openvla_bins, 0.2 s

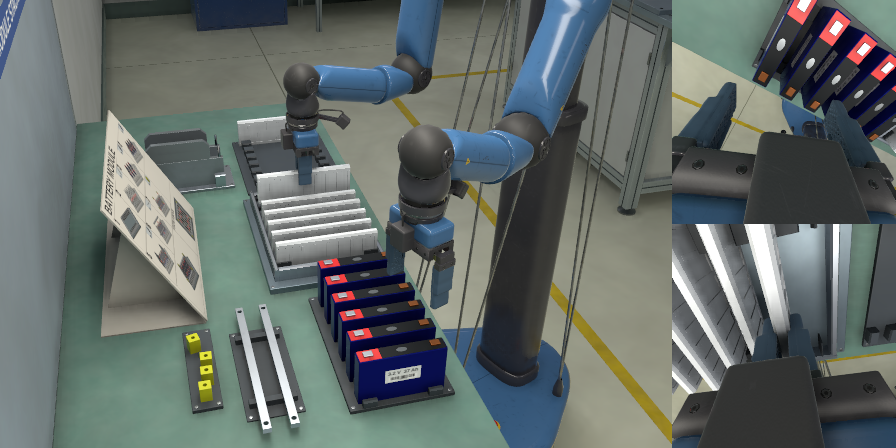R -71 -104 1681, 0 85 53, -25 -52 82, 14. L 125 89 1174, 0 85 53, -57 -44 70, 94. Base. Camera 895, 0 -85 -53

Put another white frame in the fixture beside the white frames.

128 131 127 128 128 128 18 128 128 128 128 128 128 255 128 128 128
